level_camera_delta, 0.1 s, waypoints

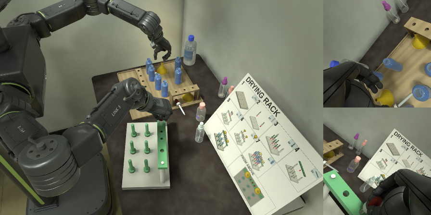R -9 677 560, 2 100 8, 97 -4 24, 5, tips 12 30 104, 20 47 106, 5 47 105, -9 36 47, -18 35 43. L -14 718 945, -30 95 8, -91 -26 -33, 28, tips 12 -19 105, 19 -59 105, 6 -60 105, -9 -34 55, -18 -33 50. Base. Camera 875, -1 75 67, 100 1 0

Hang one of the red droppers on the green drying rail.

R500519500500500501495t503511496i498490496m500498499r501499501l500500500 L500499500500500500499t500500500m500500500l500500500 B500500500
